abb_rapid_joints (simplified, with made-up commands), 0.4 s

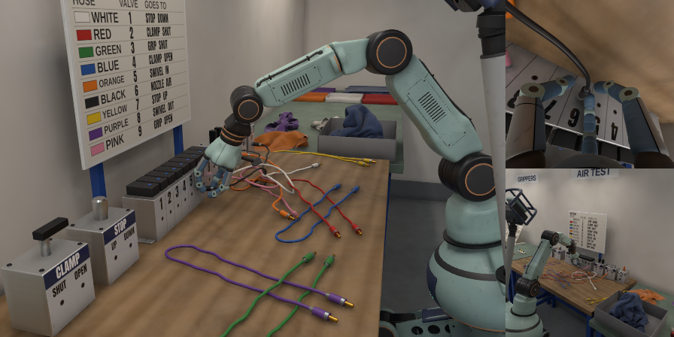R joints -19 19 84 -17 41 -62, 616 163 48, 42 0 -91, 0 100 0, 26, tips 0 -34 147, 13 9 147, -12 6 146. Torso joints 73. Base. Camera 179 1203 461, 28 -91 -30, -96 -29 -1
MoveAbsJ [-18.6,19.4,83.6,-17.2,41.4,-61.8], v10, fine, tool0;
g_MoveTo 25.8;
Set_thumb [0.0,-33.8,146.6];
Set_index [12.5,9.2,146.7];
Set_middle [-11.7,6.4,145.6];
Set_torso [72.9];
Set_base [0.0,0.0,0.0];

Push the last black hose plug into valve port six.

MoveAbsJ [-18.3,19.5,83.6,-17.0,41.4,-62.0], v10, fine, tool0;
g_MoveTo 23.7;
Set_thumb [0.0,-33.4,146.4];
Set_index [10.5,6.4,146.7];
Set_middle [-7.8,-10.0,145.2];
Set_base [0.0,-0.1,0.0];
